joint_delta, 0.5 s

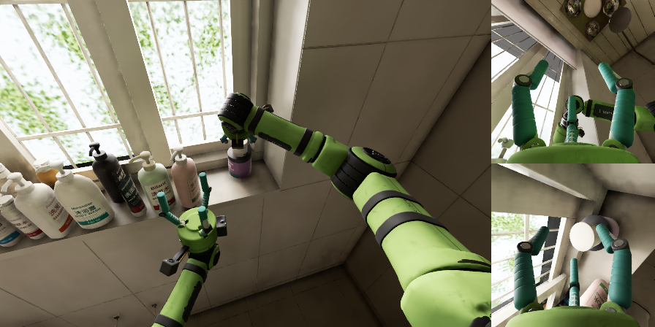R joints 76 25 -66 81 -147 85 93, 696 -171 174, 68 -20 -70, -58 -73 -35, 80. L joints 17 -7 -34 72 3 90 -146, 411 0 254, 0 0 100, -93 -36 0, 84. Torso joints 831. Camera 132 -24 551, 73 -22 -65, -29 -96 0

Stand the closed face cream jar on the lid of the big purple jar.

R557534493652563627567500 L500500500502500498500500 T499
